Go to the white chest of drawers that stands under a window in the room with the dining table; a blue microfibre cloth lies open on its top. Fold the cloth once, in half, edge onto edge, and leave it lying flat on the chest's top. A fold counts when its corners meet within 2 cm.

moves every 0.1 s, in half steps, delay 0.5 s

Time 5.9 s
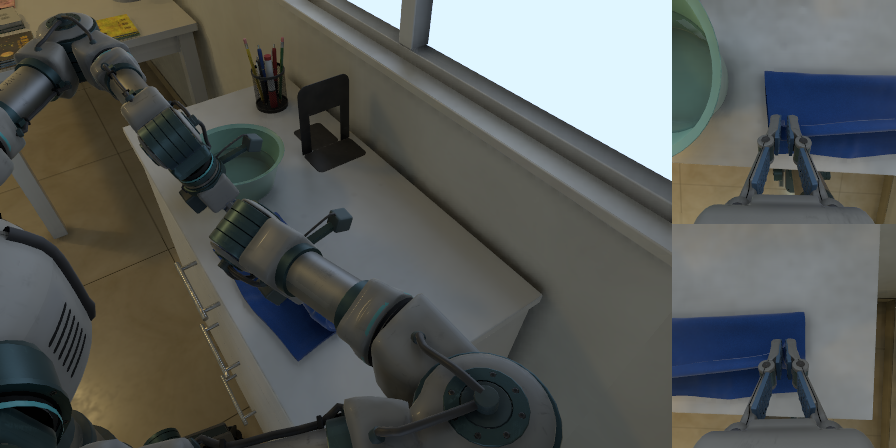C545 R490645358536589527558501419004e522584283 L453646399529594520558499418007e384586446

R501500497499502498530 L497498502501500502527
hold
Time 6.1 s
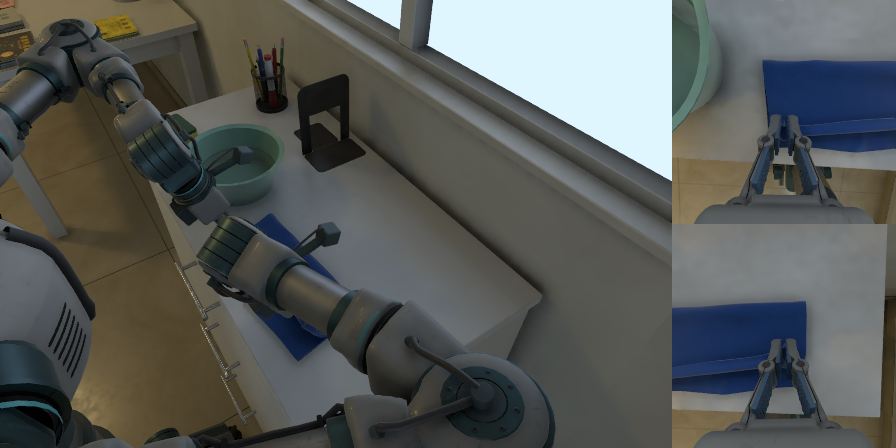C545 R488649356536589527558501419004e522587285 L450649397529594520558499419007e384588447

hold
hold
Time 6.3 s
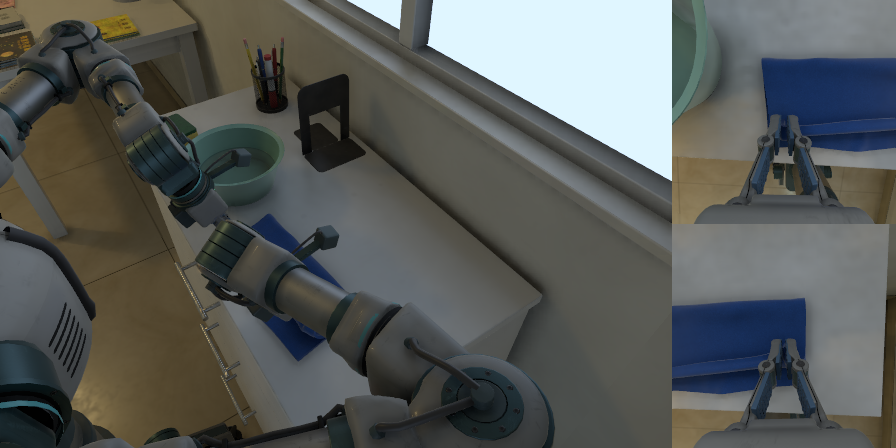C545 R487649355536589527558501419004e522587285 L449650397529594520558499419007e384589447

hold
hold
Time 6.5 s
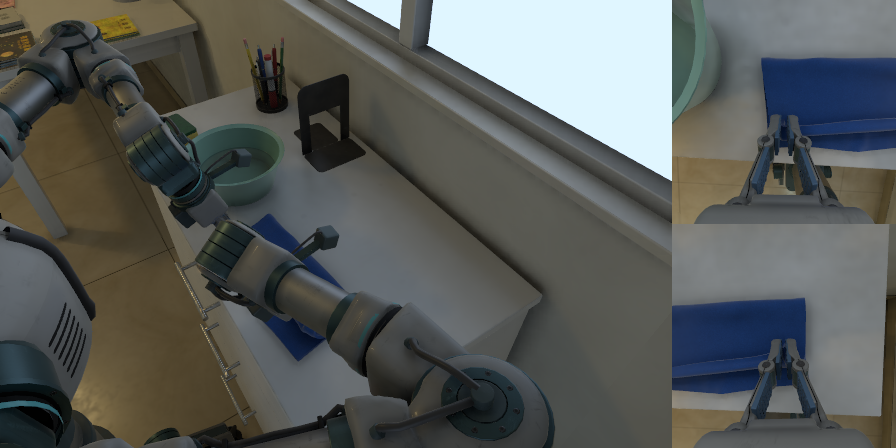C545 R487649355536589527558501419004e522587285 L449650397528594520558499419009e384589447

hold
hold
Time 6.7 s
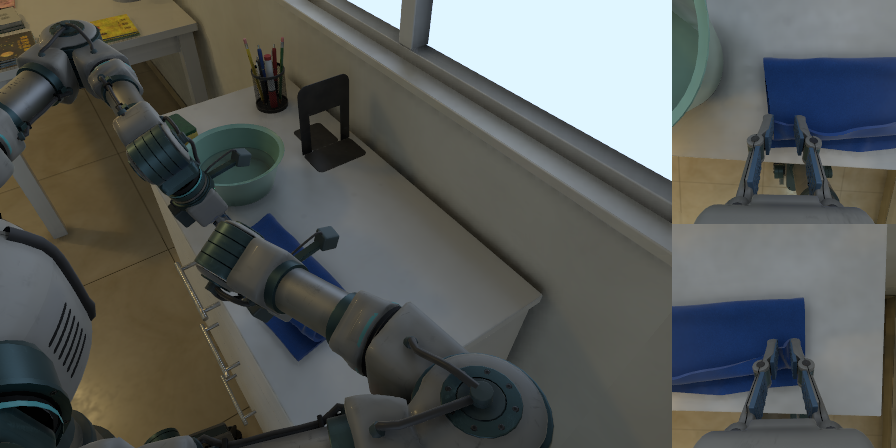C545 R488649355537589526558500418022e522587285 L449650397528594520558500419034e383589447

R498492497 L498494497
R497472495 L497474495
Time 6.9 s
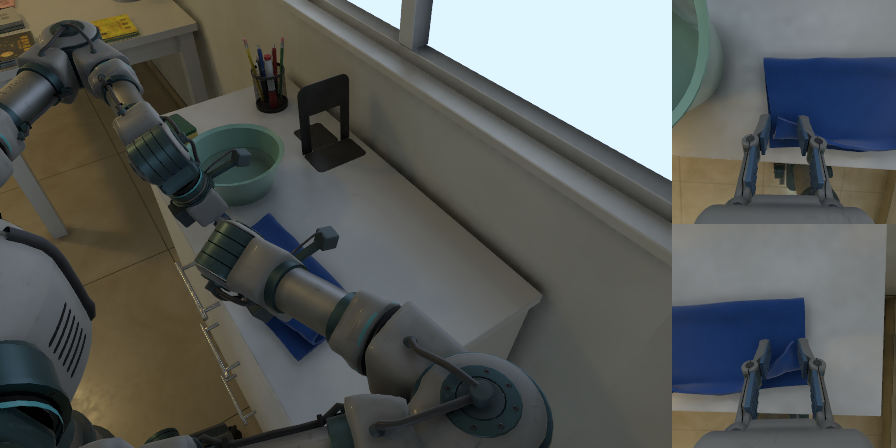C545 R488649355537589526558500418034e522587285 L449650397528594520558500419034e383589447

R494450494 L494448494
R490430487496500505500 L484428493499500503500
R484420479493500511500 L474420492497500506500
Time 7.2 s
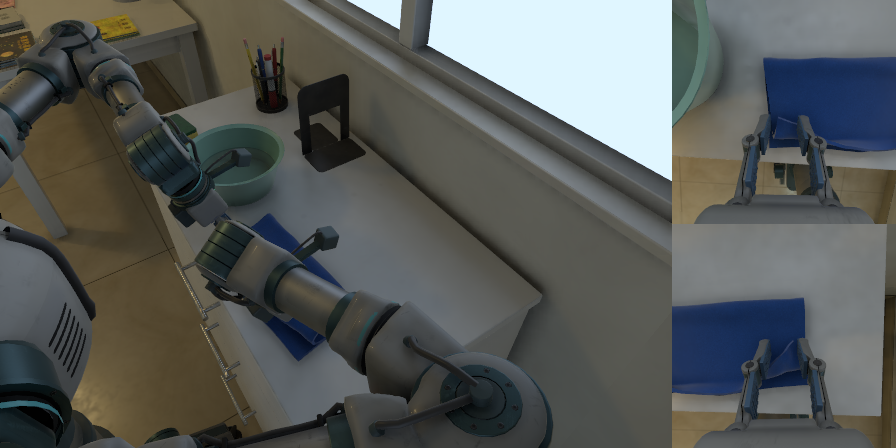C545 R488649355537589526558500418034e522587285 L449650397528594520558500419034e383589447

R480416472490500515500 L468416488493500508500e475450496
R477416467487500517500 L464414486493500511500e475450496
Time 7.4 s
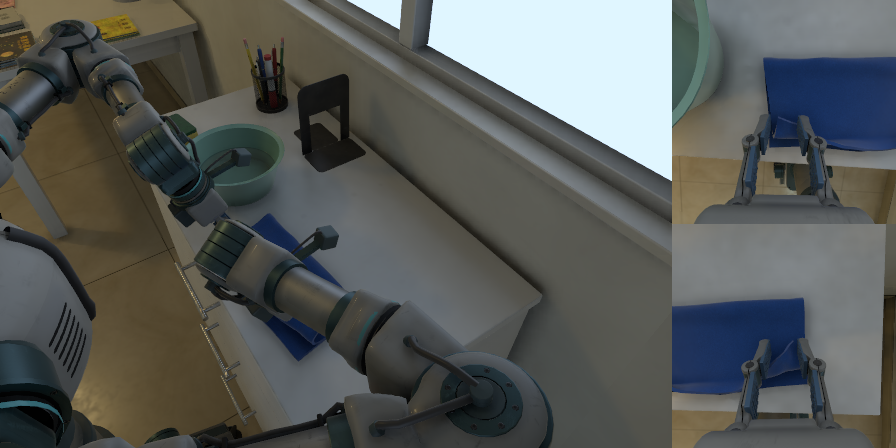C545 R487648355537589526558500418034e522587285 L449649397528594520558500419034e384589447

R476414465486500520500 L463414487493500511500e474454494
R477418467486500520500 L464420489493500511500
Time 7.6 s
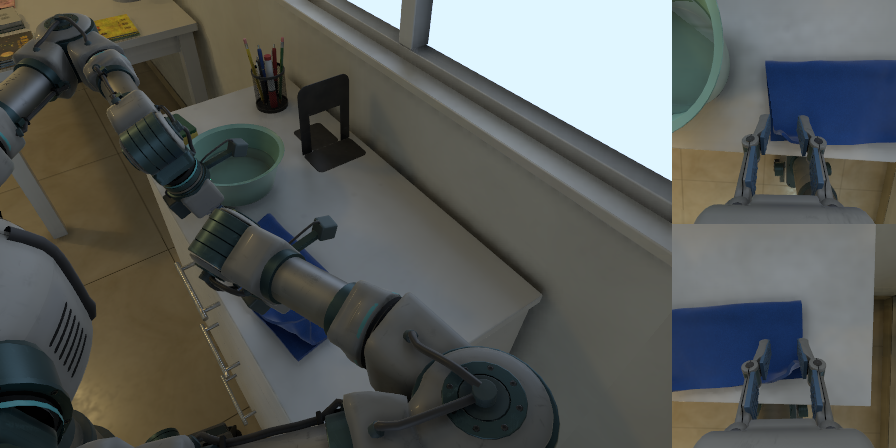C545 R487642354537589526558500418034e522584285 L448643397528594520558500419034e383586447

R485450478489500513500 L476448491494498510500
R495480491 L491480496
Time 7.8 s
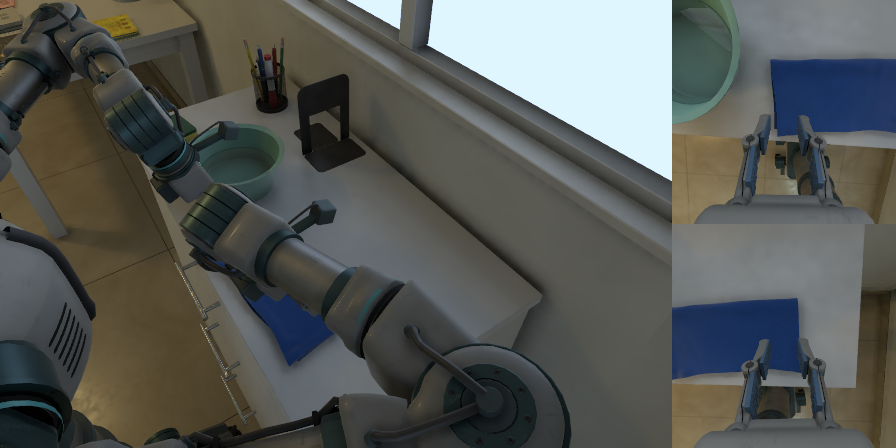C545 R485633352532592523558500418034e522579282 L445634396525595518558500418034e381582446

L500498500499500503500
hold
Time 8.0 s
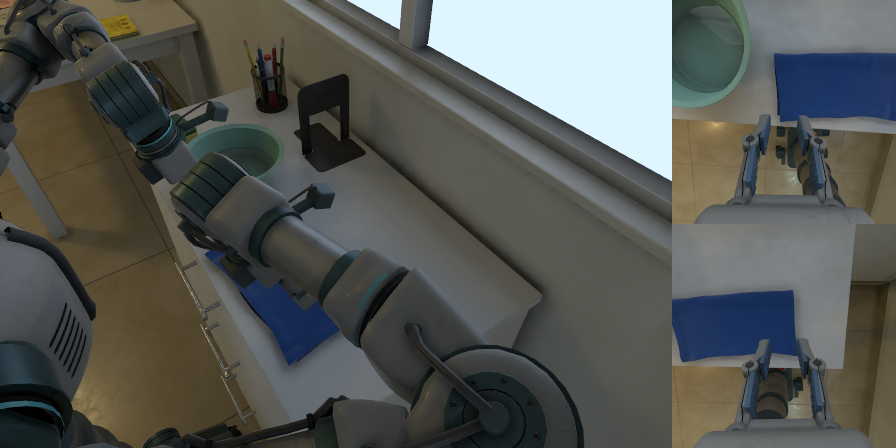C545 R483624349526595519558500419034e521574280 L441625394522596515558500418034e378576446

R498502497500498500522 L498500497500502500522
R496518493498486501500 L498518497499514503500
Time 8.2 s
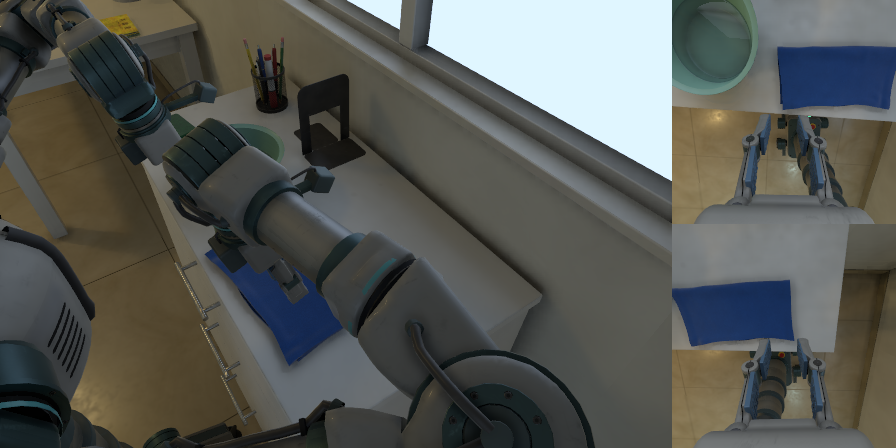C545 R480616346520597515558500419034e520570277 L438617393519597513558500418034e375571445

R496536489495472503500e509528488 L498536497500528504500
R498546488494466506500e509534483 L501546497499534507500
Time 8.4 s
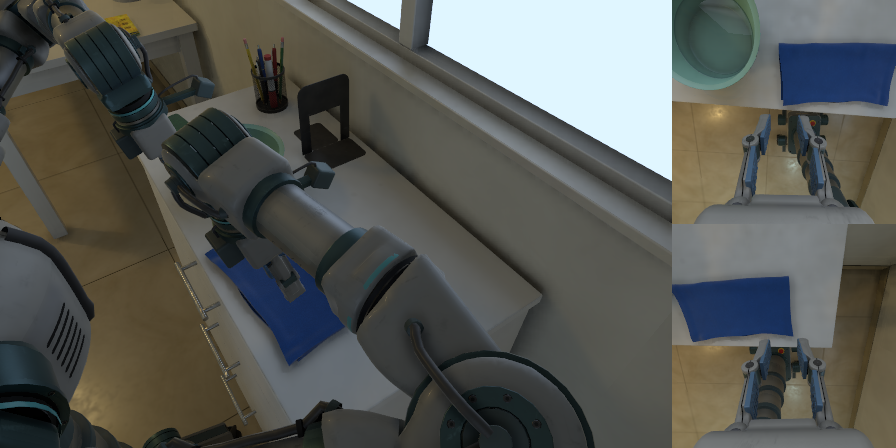C545 R480615345519597513558500419034e520569277 L437616393517598512558500419034e375570445

R496546489494464506500 L501546497499534507500
R495546487493464504500 L500546496499534505500
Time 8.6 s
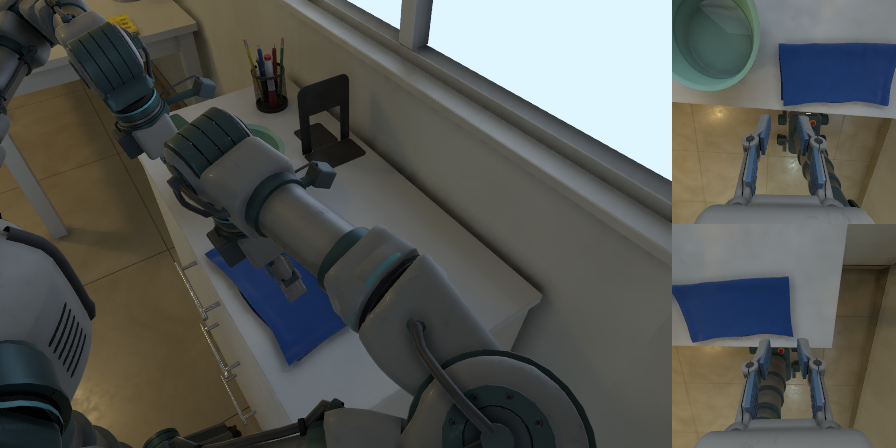C545 R480616345519597513558500419034e520569277 L437616393517598512558500418034e375570445

R495546487493466504500 L497546495499536505500
R495546487494466506500 L498546497498536508500
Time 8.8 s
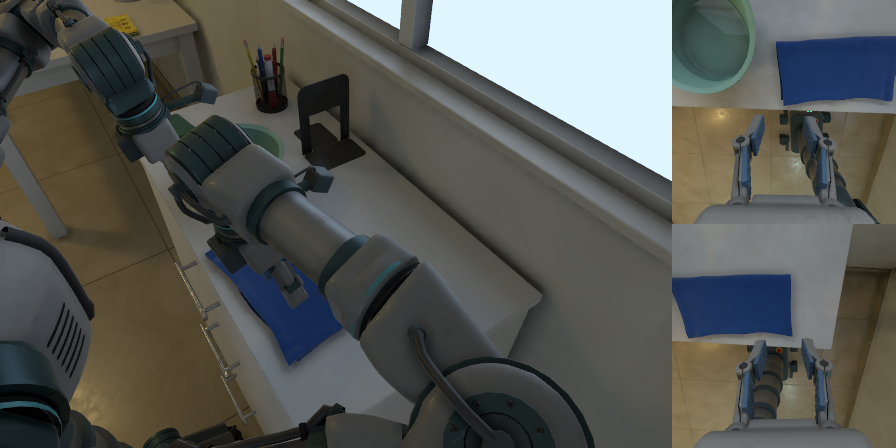C545 R480618345517598513564499423053e520571276 L437619393516598510552500415056e375572445

R497546486494464506500 L499546498498534508500
R497550486493466504500 L500550496499534505500
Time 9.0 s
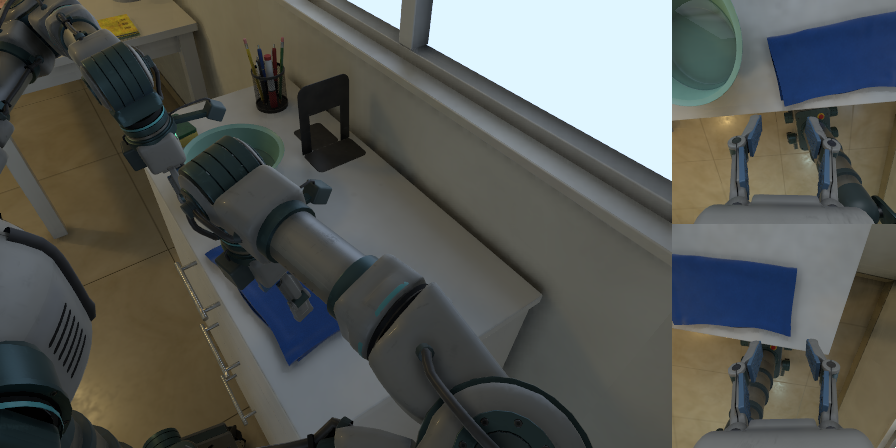C545 R480624343513598513573499432056e521574275 L437625393515599508540501408056e375575446

R496554489493468504500 L498554497500532504500e505526501
R497560490495476503500 L499560498500524504500
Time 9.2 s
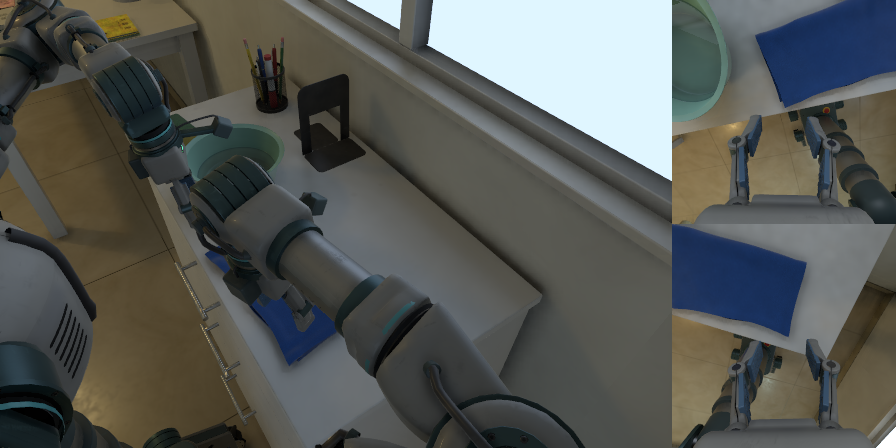C545 R479629342510599512582498443056e522578274 L438630393514599505528501404056e375579447

R498562492497486502500 L499560498499514503500
R498552497 L499552498
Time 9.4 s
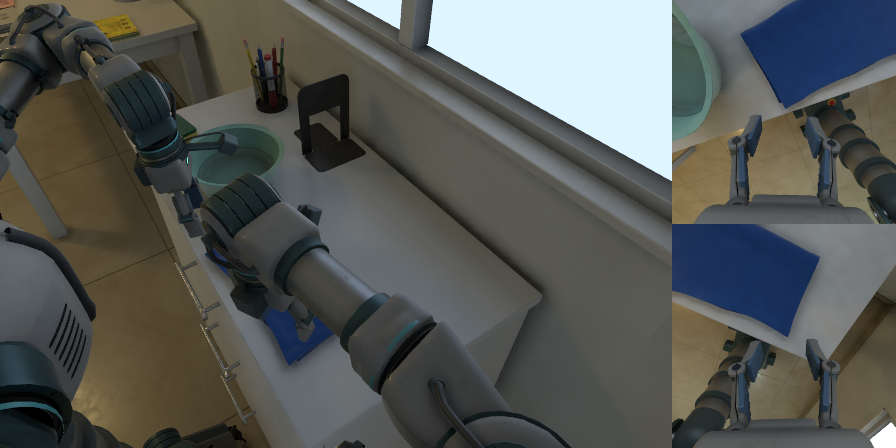C545 R479635341507599511589499454056e523582272 L437636393511599503514501401056e375582447

R499536498 L499538498
R499518498502500499500 L499518498
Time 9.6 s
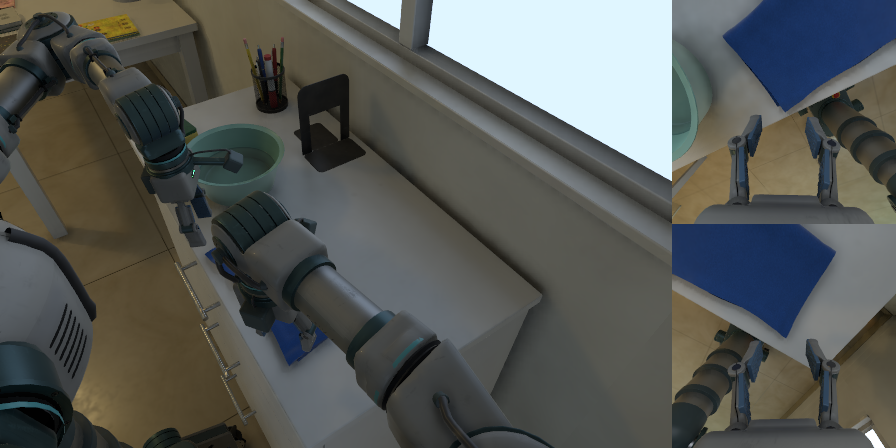C545 R479641340504600508594499466056e524586271 L437642392509600501502501400056e376586448

L498502497
hold
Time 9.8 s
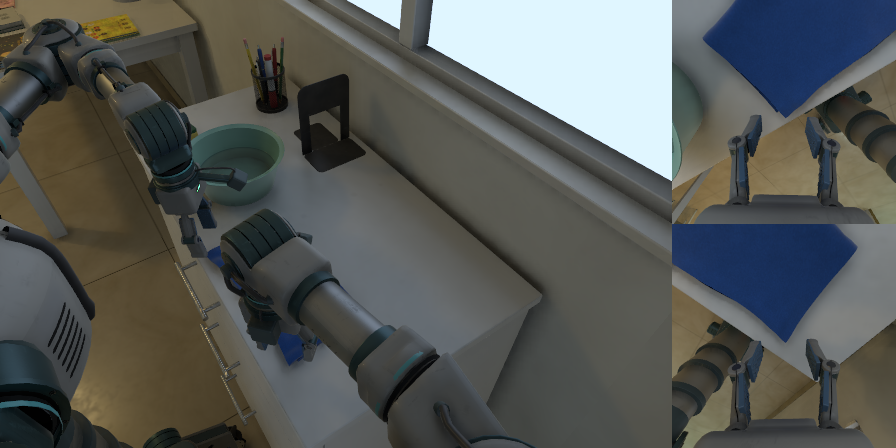C545 R479648339502600507596500473056e524590271 L437648392507600500494500400056e377589448

hold
R497496499500500500460 L500496500500502500460
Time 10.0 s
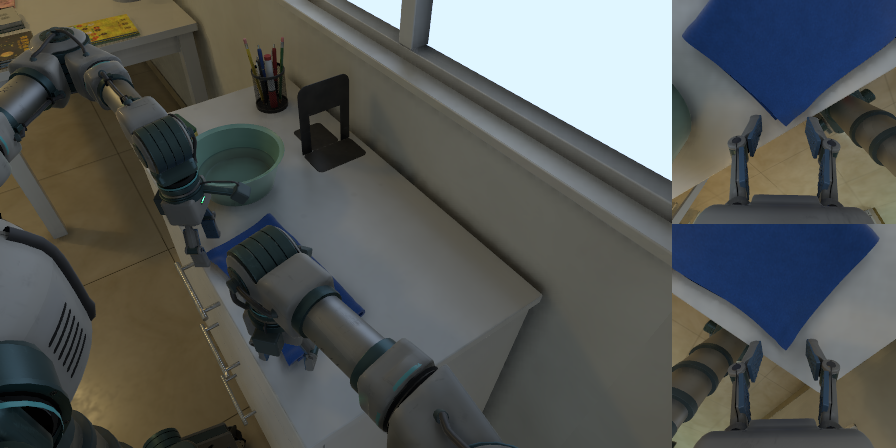C545 R479653339502600506597500475056e524594271 L437654393507600500492500400056e377592448

R499494498500500500460e499492503 L500494500500502500460
R499494498500500500460 L499494498500500500460
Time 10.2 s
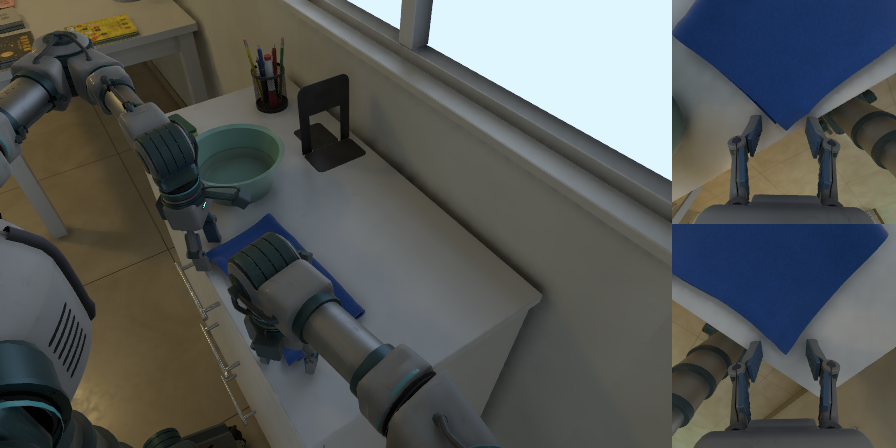C545 R479655339502600507597500475056e524596271 L437656392507600500493500400056e377594448

R499496498500500500460 L498496497500500500490
L499496498500500500490
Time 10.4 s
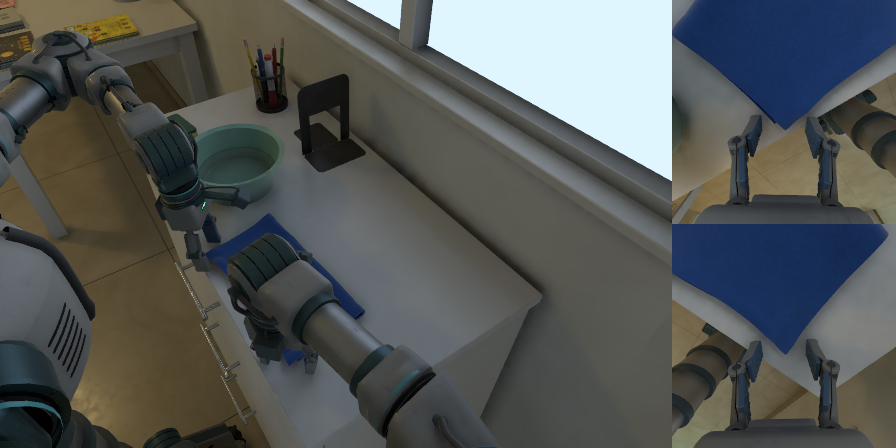C545 R479655339502600507597500475056e524596271 L437656392507600500493500400056e377594448

L499496498500500500493
L499498498500500500493
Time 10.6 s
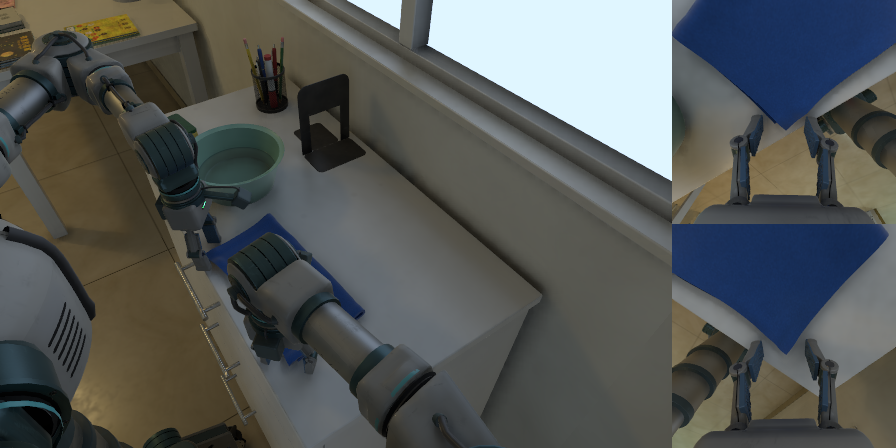C545 R478655339502600507597500475048e524596271 L437656392507600500492500400047e377594448

L499498498500500500495
hold
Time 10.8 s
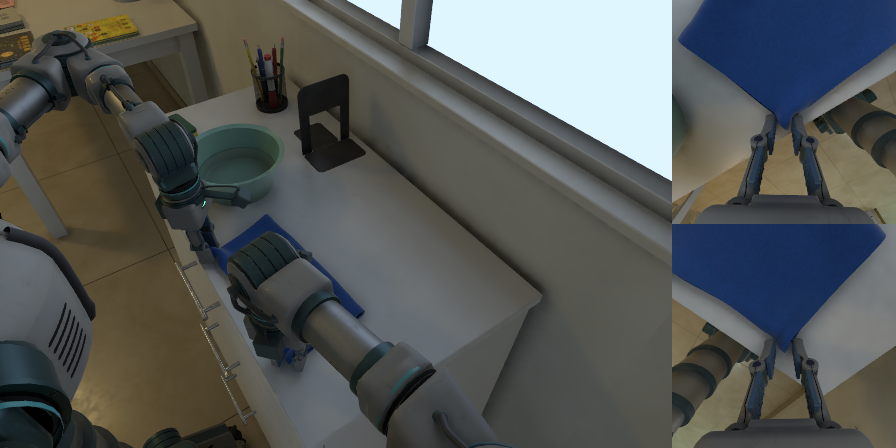C545 R479654339502600507597500475011e524594271 L437655392507600500492500400013e377594448

hold
hold
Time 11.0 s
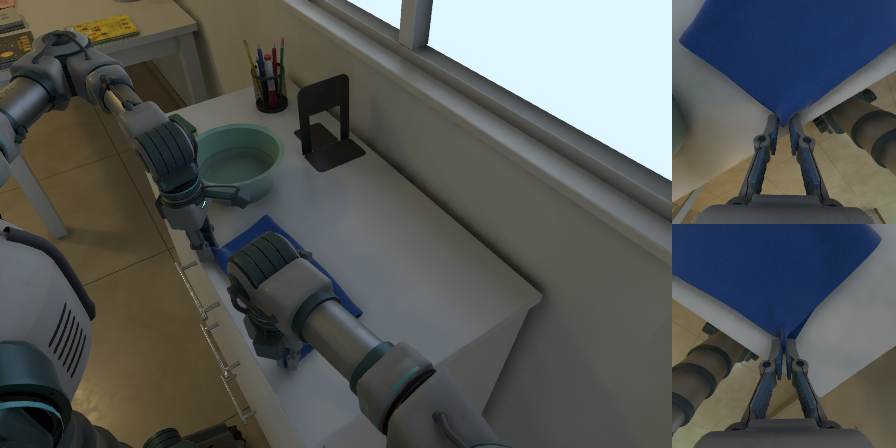C545 R479654339502600507597500475003e524594271 L437655392507600500492500400008e377594448

hold
R516476512 L514476513
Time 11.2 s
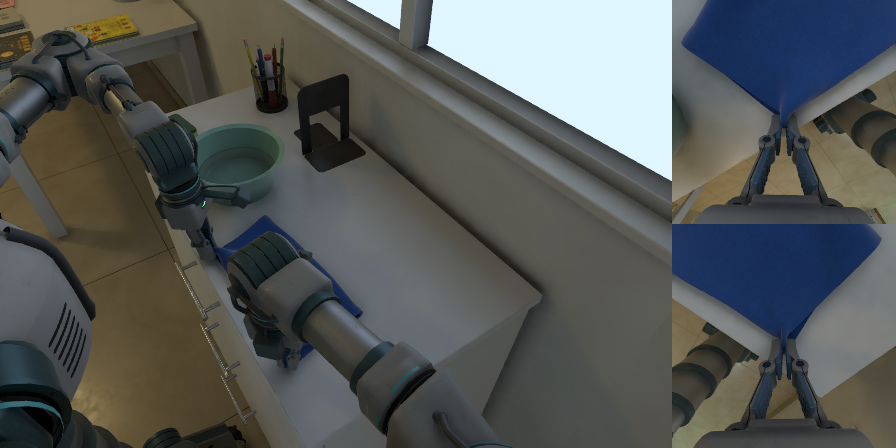C545 R479654339502600507597500475003e524594271 L437655392507600499492500400005e377594448

R535456526 L529454527
R544446533 L538446534
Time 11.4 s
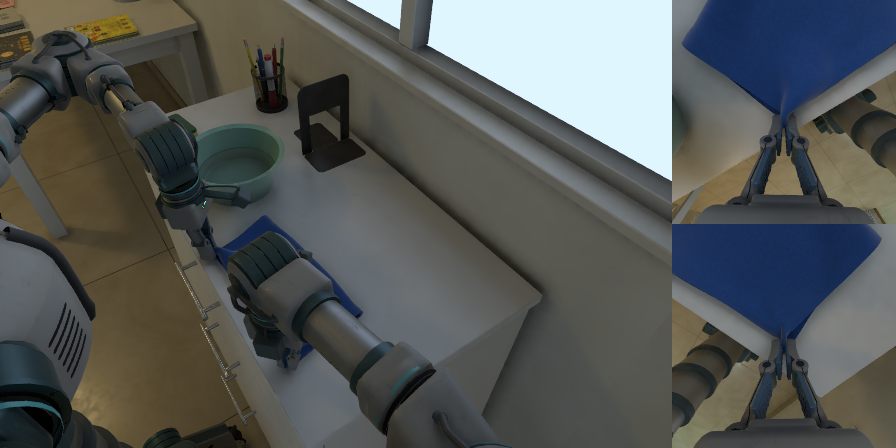C545 R479654339502600507597500475003e524595271 L437655392507600499492500400003e377594448

R543446531 L539446533
R542446529 L538446531502500499500e514472497
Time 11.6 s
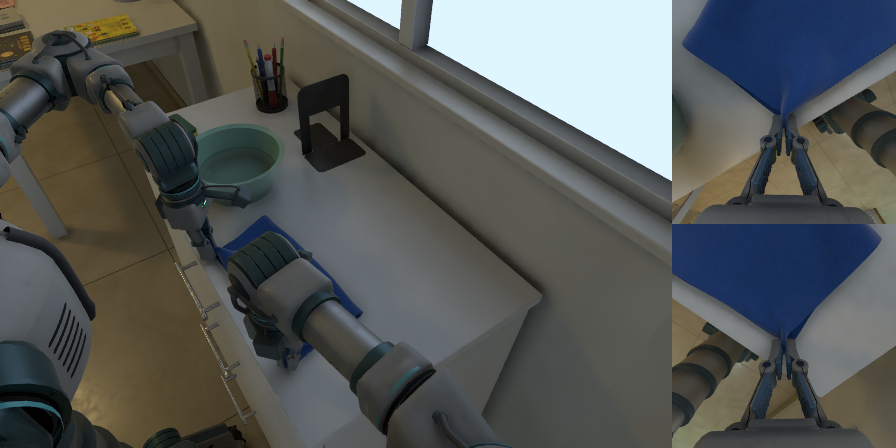C545 R479654339502600507597500475003e524595271 L437655392507600499492500400003e377594448

R542446529e498474508 L540444530e517472497
R542444529 L542444529e520476495
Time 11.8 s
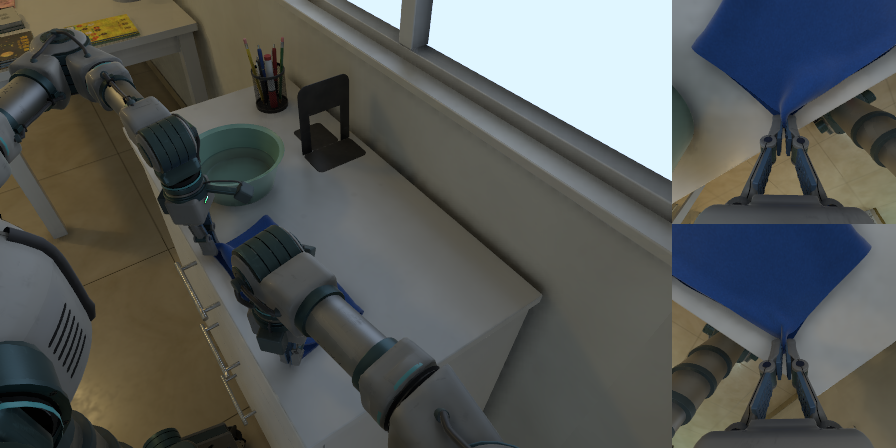C545 R481651341502600507597500475003e524594271 L440652394507600499492500400003e377593448

R538446527 L538446527e519474494
R524470514 L522470515e516490496
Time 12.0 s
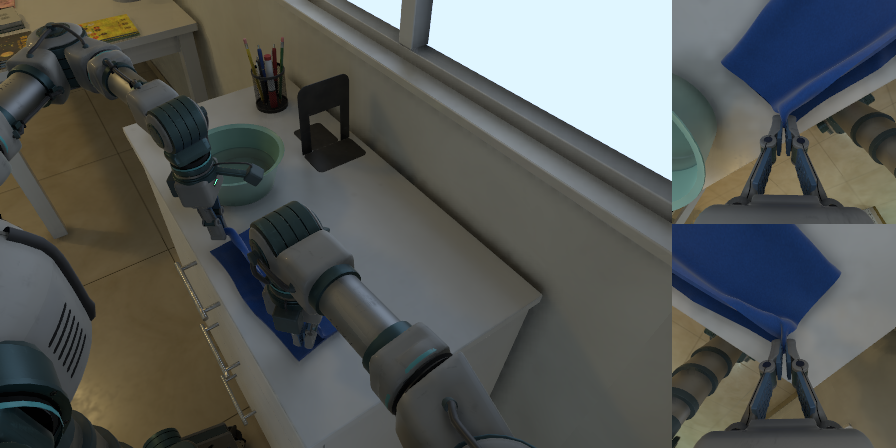C545 R486646344501600506597500475003e524591271 L444647398507600499492500400003e377590448

L506486503
hold
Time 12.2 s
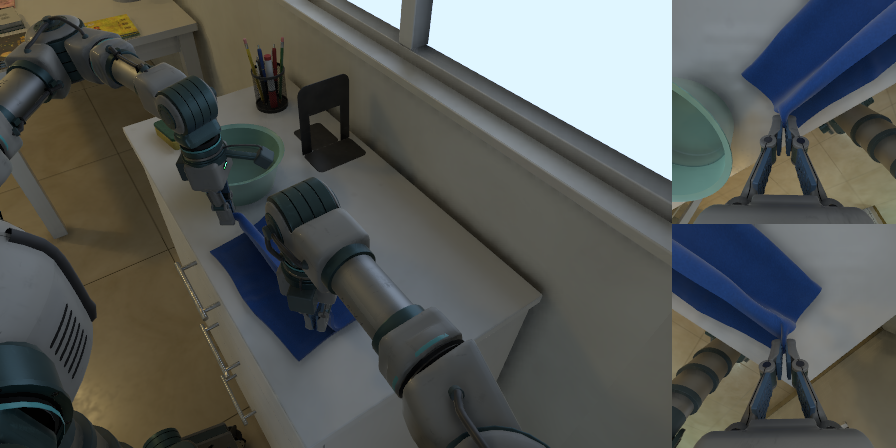C545 R490640348501600506597500475003e524588272 L448641402507600499492500400003e379587448

hold
hold
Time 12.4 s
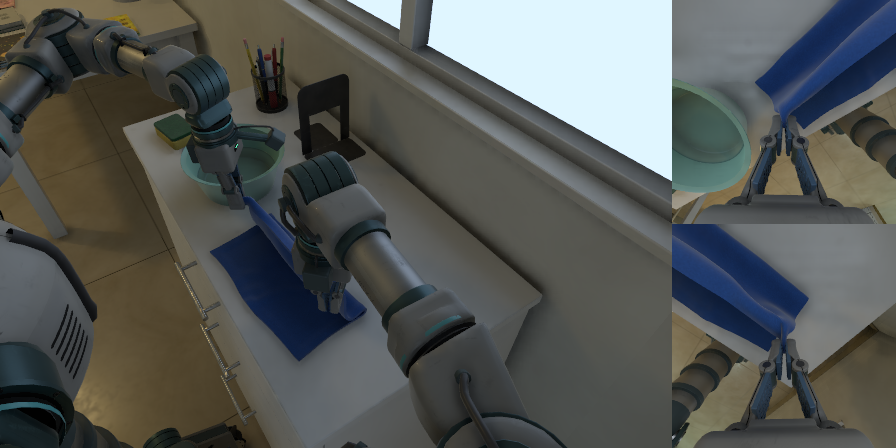C545 R495634351501600506597500475003e524585273 L453635405507600499492500400003e381584447

hold
hold
